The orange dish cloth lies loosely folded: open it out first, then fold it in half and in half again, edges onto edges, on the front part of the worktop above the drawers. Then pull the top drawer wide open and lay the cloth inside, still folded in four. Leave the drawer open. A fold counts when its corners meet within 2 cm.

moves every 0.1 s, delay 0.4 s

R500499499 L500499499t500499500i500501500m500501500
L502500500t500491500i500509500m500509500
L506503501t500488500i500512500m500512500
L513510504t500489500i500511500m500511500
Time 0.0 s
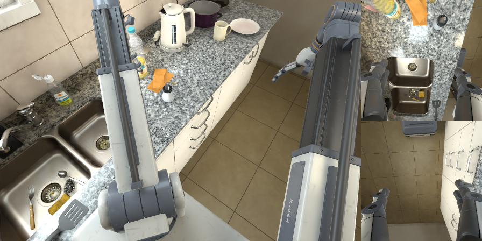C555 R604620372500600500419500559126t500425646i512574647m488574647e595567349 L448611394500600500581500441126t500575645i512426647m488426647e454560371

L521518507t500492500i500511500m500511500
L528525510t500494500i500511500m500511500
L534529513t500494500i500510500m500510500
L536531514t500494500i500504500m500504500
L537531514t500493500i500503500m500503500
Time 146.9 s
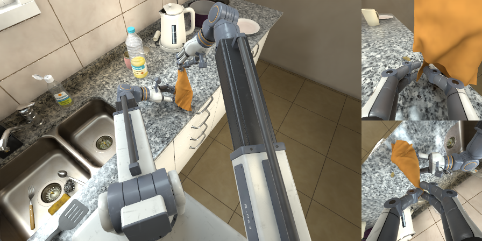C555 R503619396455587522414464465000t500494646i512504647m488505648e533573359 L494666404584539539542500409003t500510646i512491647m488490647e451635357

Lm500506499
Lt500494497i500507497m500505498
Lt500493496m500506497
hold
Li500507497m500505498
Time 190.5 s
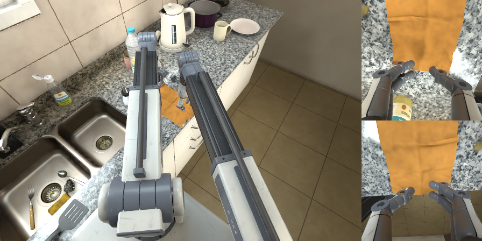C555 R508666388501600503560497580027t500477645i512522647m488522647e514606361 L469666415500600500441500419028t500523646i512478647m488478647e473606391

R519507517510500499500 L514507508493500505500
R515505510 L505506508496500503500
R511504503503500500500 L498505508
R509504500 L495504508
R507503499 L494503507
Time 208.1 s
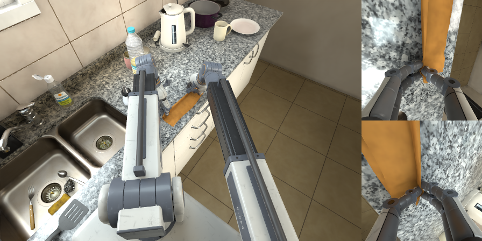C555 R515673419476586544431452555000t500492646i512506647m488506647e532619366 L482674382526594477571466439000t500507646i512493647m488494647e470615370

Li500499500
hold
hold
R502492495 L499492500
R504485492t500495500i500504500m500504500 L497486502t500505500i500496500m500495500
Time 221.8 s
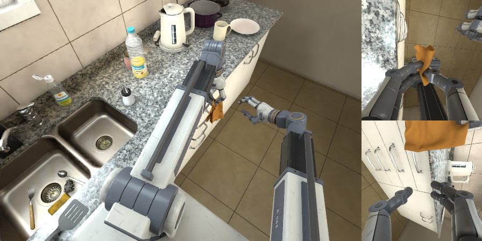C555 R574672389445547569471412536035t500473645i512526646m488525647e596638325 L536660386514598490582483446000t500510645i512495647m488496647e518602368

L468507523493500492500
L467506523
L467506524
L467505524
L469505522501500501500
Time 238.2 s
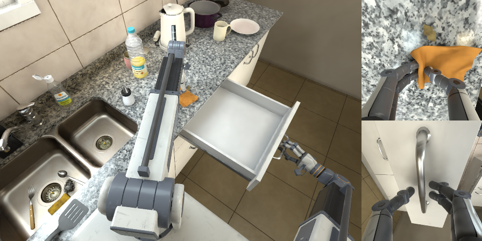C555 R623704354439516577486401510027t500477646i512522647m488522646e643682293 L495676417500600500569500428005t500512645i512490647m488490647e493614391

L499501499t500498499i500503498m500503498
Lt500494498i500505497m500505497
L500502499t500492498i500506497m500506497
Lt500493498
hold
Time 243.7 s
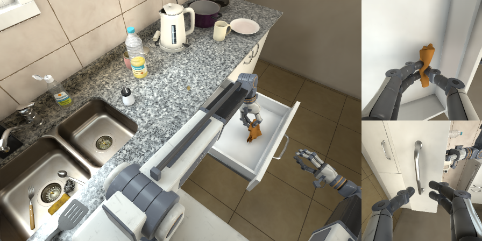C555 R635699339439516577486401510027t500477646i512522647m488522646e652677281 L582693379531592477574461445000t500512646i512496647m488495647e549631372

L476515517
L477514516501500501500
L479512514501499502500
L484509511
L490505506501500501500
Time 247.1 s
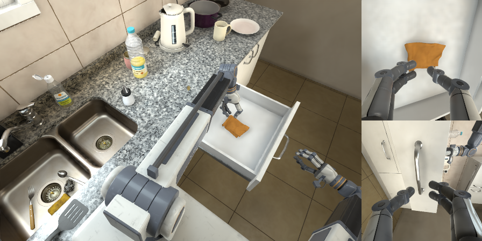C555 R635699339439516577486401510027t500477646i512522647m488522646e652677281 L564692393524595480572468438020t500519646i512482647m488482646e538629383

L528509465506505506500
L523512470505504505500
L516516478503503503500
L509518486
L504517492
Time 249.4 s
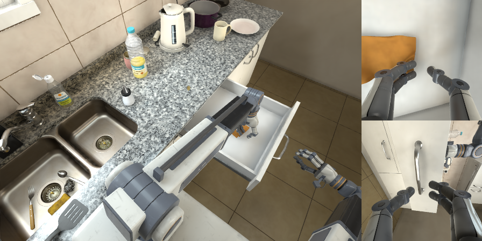C555 R635699339439516577486401510027t500477646i512522647m488522646e652677281 L581705372512599488568483429020t500519646i512482647m488482646e558639361

hold
hold
hold
hold
Lm500500501
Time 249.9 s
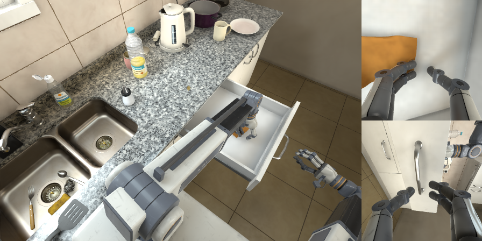C555 R635699339439516577486401510027t500477646i512522647m488522646e652677281 L581708372512599488568483429020t500519646i512482646m488482646e558641361

L499499499i500500501
L498500497
L496500496
L495500495m500499500
L495499495i500498501
L496500496
L497500497
hold
Li500497500
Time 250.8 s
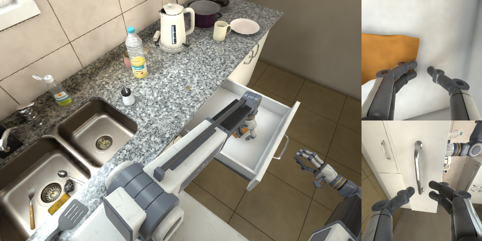C555 R635699339439516577486401510027t500477646i512522647m488522646e652677281 L579708371512599488568483429019t500519646i512483647m488483647e556641359

hold
Lm500499500
Li500497501
hold
L499497500
L499489500
L498481501t500505500i500492501m500494500
L495474504501500500500i500496500m500495500
L489471509501499501500
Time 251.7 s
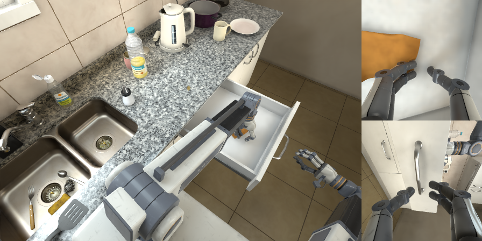C555 R635699339439516577486401510027t500477646i512522647m488522646e652677281 L579708370512599488568483429020t500519646i512482646m488482646e556641359

L483468517502497502500
L478467522502496502500
L476467523502497502500
L478471521502497502500
L484478516502498502500
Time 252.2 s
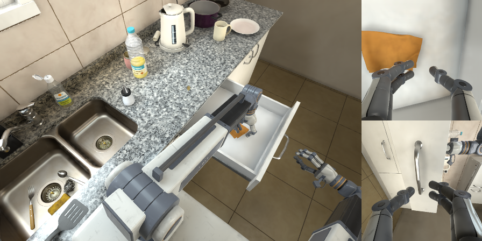C555 R635699339439516577486401510027t500477646i512522647m488522646e652677281 L575696374511599489570485430030t500524646i512477647m488477647e553631361

L489486510
L495492504501500501500
L498497501
hold
hold
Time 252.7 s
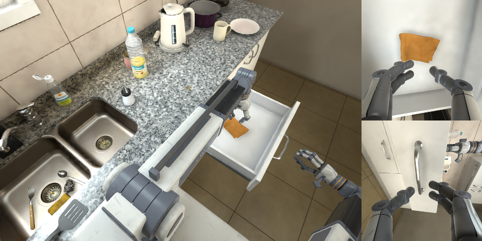C555 R635699339439516577486401510027t500477646i512522647m488522646e652677281 L566684383508599493573489432030t500524646i512477647m488477647e546621366

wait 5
L496495501500498500500t500495500i500505500m500505500
L492490505501496501500
L485482512502494502500t500497499i500502499m500501500
L479475518502492503500t500494498i500505498m500504499
L473469523503490504500t500499500i500501500m500501500
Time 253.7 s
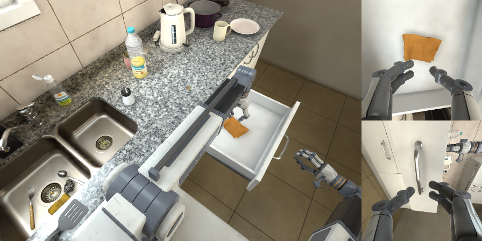C555 R635699339439516577486401510027t500477646i512522647m488522646e652677281 L565684383508599493573490433030t500524646i512477647m488477647e546620367

L469467525503488504500
L466469528502487503500
L464475530501486502500
L461482532500485498500
L459488534499485495500
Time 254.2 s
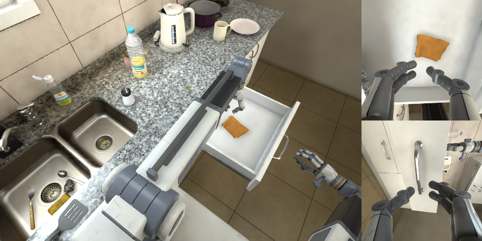C555 R635699339439516577486401510027t500477646i512522647m488522646e652677281 L556673392504600497582495443019t500518645i512482646m488482646e540610372

L458493534498485492500
L458497534498485492500
L458498534498485492500
L459499533498485493500
L465504528498487495500
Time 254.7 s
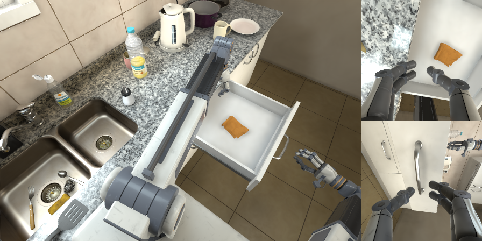C555 R634699339439516577486401510027t500477646i512522647m488522646e652677281 L537663408507600498593493465020t500519646i512481647m488481647e521603386

L473510521499490497500
L483515513500493498500
L489515507501495499500
L495509502
hold
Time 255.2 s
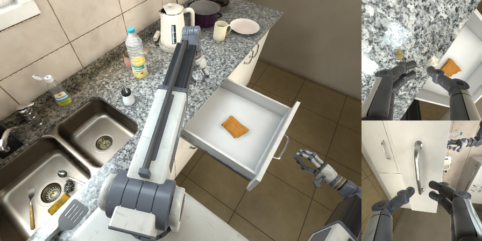C555 R635699339439516577486401510027t500477646i512522647m488522646e652677281 L518664423519598497597481489020t500519646i512481647m488481647e501606400

hold
hold
L498502500
L497505500
L497507500
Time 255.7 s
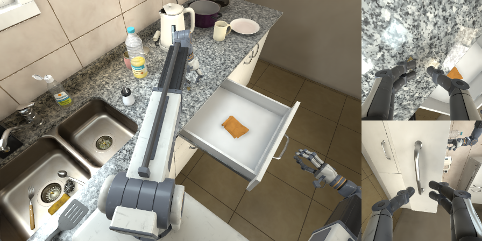C555 R635699339439516577486401510027t500477646i512522647m488522646e652677281 L514670426521598499598479495020t500519646i512481647m488481647e498609401

L498506499
L498504499
hold
hold
hold
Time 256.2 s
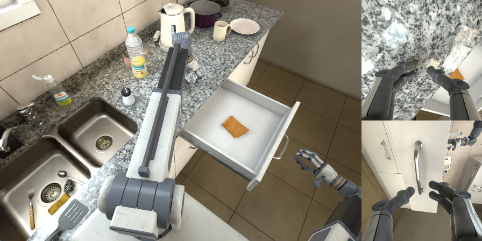C555 R635699339439516577486401510027t500477646i512522647m488522646e652676281 L514672426521598499598479494020t500519646i512481647m488481647e498612401

L500499499
L500501499
L500502499
L499503499
L499503499
L499503499
L500498499
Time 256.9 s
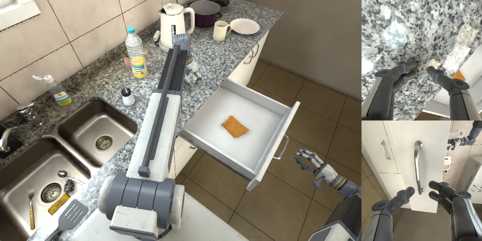C555 R635699339439516577486401510027t500477646i512522647m488522646e652677281 L513674426521598499598479494020t500519646i512481647m488481647e498613401

hold
L500498500
hold
hold
hold
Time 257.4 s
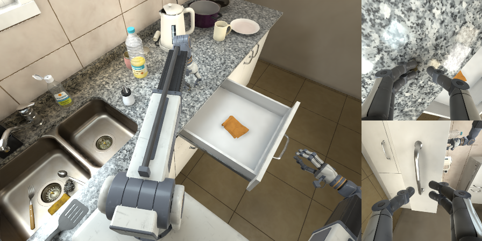C555 R635699339439516577486401510027t500477646i512522647m488522646e652677281 L513674426521598499598479494020t500519646i512482647m488482646e498614401

hold
L500500499
hold
L500501499
L500500499500499500500
L496500502499493500500
L492500505499486500500
L488500507500481500500
L488501506500480500500
L488501506500481500500
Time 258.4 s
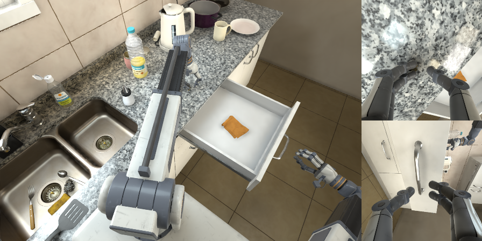C555 R635699339439516577486401510027t500477646i512522647m488522646e652677281 L513675426520598499598480495019t500519646i512483646m488482646e497614401

L489499506500481500500
L488499507501481500500
L488500506501481500500
L488500506500481500500
L487500506500481500500
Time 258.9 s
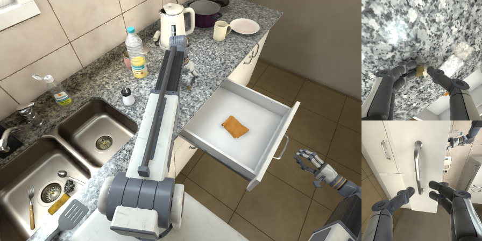C555 R635699339439516577486401510027t500477646i512522647m488522646e652677281 L508675430520598505594480526019t500519646i512483646m488482646e493614401

L487500507500482500500i500498501
L487500506500482500500
L487500506500481500500i500497501m500499501
L486500506500481500500
L486500506500481500500i500496501m500498501
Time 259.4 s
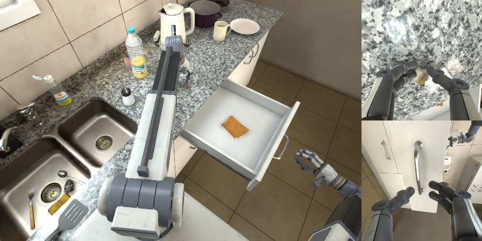C555 R635699339439516577486401510027t500477646i512522647m488522646e652677281 L502675434517598511581479555018t500519646i512483646m488483646e490614401

L486500506500481500500
L487500505501481500500i500496501
L487500505501482501500i500496501m500497501
L490500503500488501500
hold
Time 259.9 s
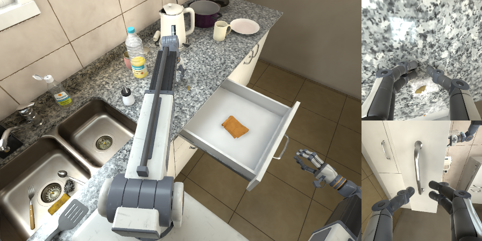C555 R635699339439516577486401510027t500477646i512522647m488522646e652677281 L496675437513598516561480576018t500519646i512483646m488483646e487614402

hold
Lm500497501
Li500497502
L500497499501503500500
L502490498501506500500
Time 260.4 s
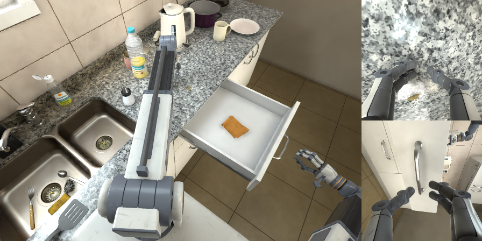C555 R635699339439516577486401510027t500477646i512522647m488522646e652677281 L491675439509598518541480589019t500519646i512482646m488483646e485614402

L505486496501511500500i500497501m500499500
L508487494500515500500i500501499m500501499
L510492493500517499500i500502499
L511496493500518499500m500501500
L511498493500519500500
L511499493500519500500
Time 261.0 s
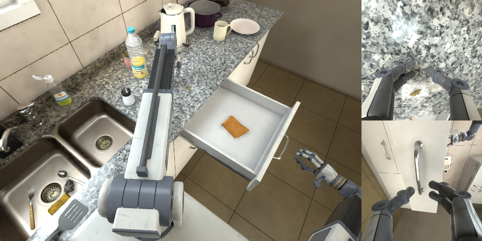C555 R635699339439516577486401510027t500477646i512522647m488522646e652677281 L493672437511598518552479582021t500519646i512480648m488481647e486611401

L512499492500519500500
L512499492500518500500
L512498493500518500500
L511498493500518500500
L511499493500518499500
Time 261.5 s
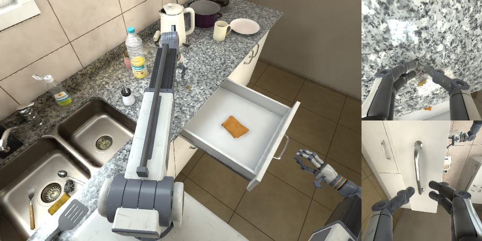C555 R635699339439516577486401510027t500477646i512522647m488522646e652676281 L499671434516598513576479562020t500519646i512481647m488481647e488611400

L511499493500518499500
L512499493500519500500
L512499493500519500500
L512499493500518500500
L511499493500518500500
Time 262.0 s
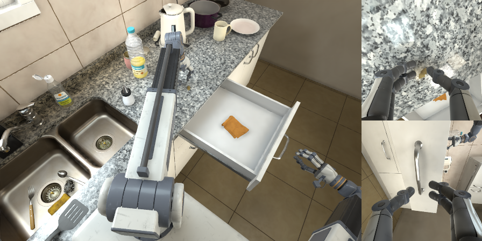C555 R635699339439516577486401510027t500477646i512522647m488522646e652677281 L505671431520598508591479535020t500519646i512481647m488482647e491611401

L511499493500517500500
L509500494500515500500
L507502495500511500500
L503506497500506500500
L501508498
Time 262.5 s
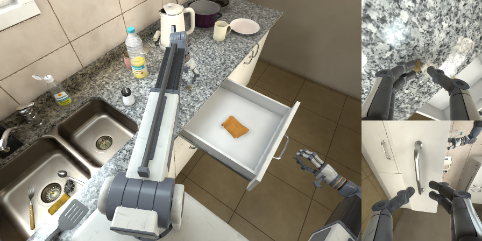C555 R635699339439516577486401510027t500477646i512522647m488522646e652677281 L511671428521598501598479505020t500519646i512481647m488482647e496611401

L499508499
L499505499
hold
hold
L499501500500497500500i500499500
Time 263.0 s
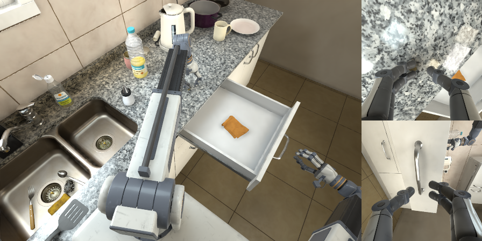C555 R635699339439516577486401510027t500477646i512522647m488522646e652676281 L513674427521598499598479495020t500519646i512482647m488482647e498614402

L497501501500495499500
L496500502500493499500
L495500503500492500500i500498501
L496500502500494500500m500497501
Li500497501
Lm500496501
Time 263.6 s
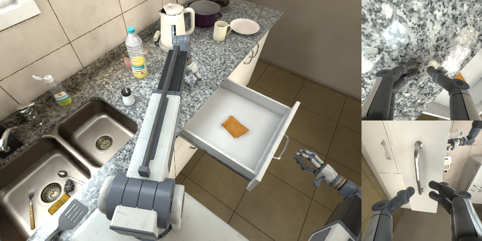C555 R635699339439516577486401510027t500477646i512522647m488522646e652677281 L513675427521598500598479499018t500519646i512483646m488484646e496614402

hold
Li500496501m500496501
Li500496502
Lm500496502
Lt500503500i500494502m500493502
L499496499t500506500i500489501m500489501
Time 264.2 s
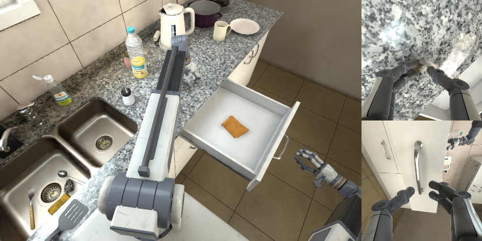C555 R635699339439516577486401510027t500477646i512522647m488522646e652677281 L512675428521598501598479505019t500519646i512483646m488483646e496614402

L499491499i500488501m500488501
L498490499500502504500i500492500m500492500
L497492498500504509500i500500499m500501500
L497496498500506513500i500504499m500504499
L497498498500506514500
L498500498500505512500
L498502498500504508500m500501500
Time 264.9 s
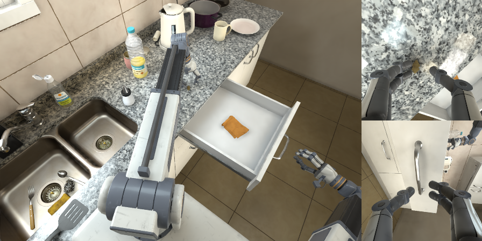C555 R635699339439516577486401510027t500477646i512522647m488522646e652676281 L511672427518598501598482503035t500524646i512472647m488472647e498611401

L498504498500502504500
L499506499
L499506499
L499506499
L499504499
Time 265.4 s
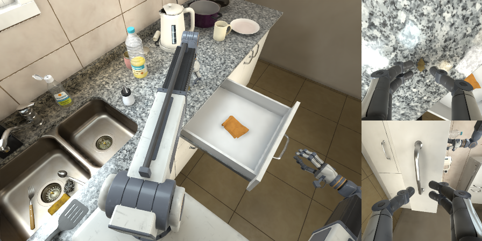C555 R635699339439516577486401510027t500477646i512522647m488522646e652676281 L509673427499600500600501495031t500525646i512476646m488476646e505611402

hold
hold
hold
Lt500495500i500505500m500505500
hold
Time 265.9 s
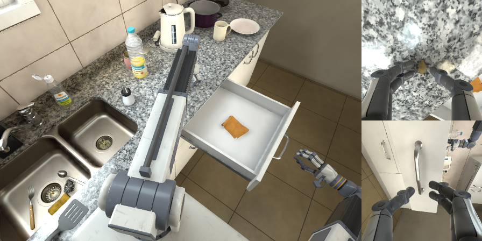C555 R635699339439516577486401510027t500477646i512522647m488522646e652677281 L509676427499600500600501495031t500525646i512476646m488476647e505614402

Lt500495500i500505500m500505500
Lt500495500i500505500m500505500
Lt500496500i500505500m500505500
Lt500498499i500501499m500502499
Lt500499500i500501500m500501500
Lt500498500i500501500m500501500
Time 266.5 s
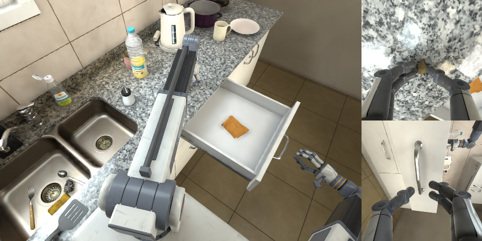C555 R635699339439516577486401510027t500477646i512522647m488522646e652677281 L509676427499600500600501495019t500518646i512482646m488482647e505614402

Lt500498500
hold
Lt500501500
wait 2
L500499499
Lt500496500i500503500m500503500
Li500504500m500504500
L499499499t500495500i500504500m500504500
Lt500495500i500504500m500504500
Lt500495500i500504500m500505500
Lt500495500i500504500m500505500
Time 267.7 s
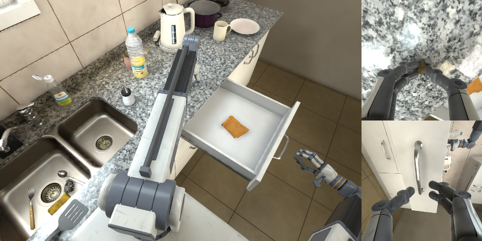C555 R635699339439516577486401510027t500477646i512522647m488522646e652677281 L509676427499600500600501495009t500513645i512487646m488487646e506614402

Lt500496500i500505500m500505500
Li500505500m500505500
Lt500499499i500501499m500501499
hold
hold
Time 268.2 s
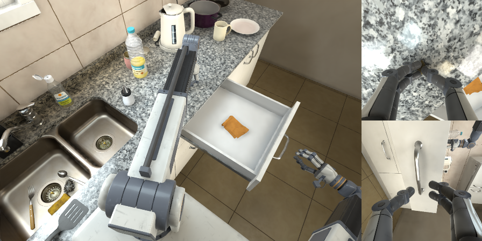C555 R635699339439516577486401510027t500477646i512522647m488522646e652677281 L509676427499600500600501495000t500507645i512492647m488492647e505614402

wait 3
Lt500501500i500499500m500500499
Lt500504500i500497500m500498500
Lt500506501i500496501m500496501
Lt500506501i500496501m500496501
Lt500506501m500496500
Lt500505501
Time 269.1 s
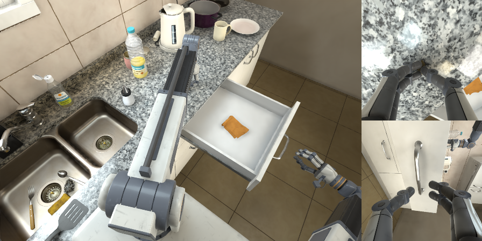C555 R635699339439516577486401510027t500477646i512522647m488522646e652677281 L509676427499600500600501495000t500507645i512492646m488492646e505614402

Lm500499500
hold
hold
Lm500501500
hold
